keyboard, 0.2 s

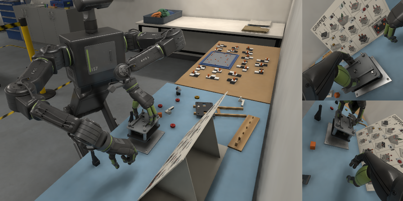R -115 615 615, 0 100 1, 85 0 53, 31, tips 15 24 125, 24 70 125, 6 69 125, -10 40 66, -21 39 59. L -42 561 819, 1 100 1, -88 0 48, 49, tips 15 -15 124, 24 -79 125, 6 -79 125, -10 -43 55, -22 -42 51. Base. Camera 673, -1 50 87, 100 2 0

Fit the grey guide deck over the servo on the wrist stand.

L> f1 x26 thumb -1 12 3 index 1 -6 1 middle 0 -6 2
